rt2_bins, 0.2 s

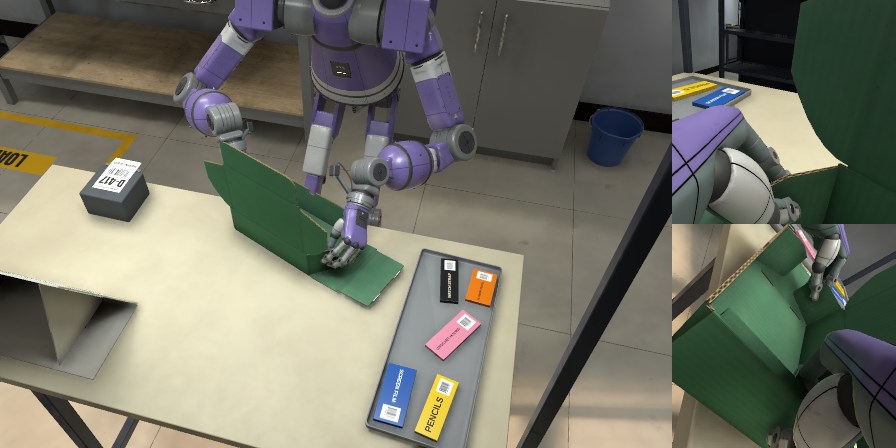R 485 -114 843, 32 -13 -94, 46 89 3, 7, tips 15 36 123, 19 57 125, 3 59 125, -13 61 120. L 595 121 848, 45 -51 -73, -83 -53 -15, 0, tips 14 -39 124, 21 -51 126, 4 -51 125, -12 -48 122. Base. Camera 1414 398 1916, -64 -20 -74, -28 96 -2

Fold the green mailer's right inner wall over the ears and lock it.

0 128 128 125 128 128 128 254 128 128 128 128 128 128 128 128 128 128 128 128 128 128 128 128 128 128 255 128 128 128 128 128 128 128 128 128 128 128 128 128 128 128
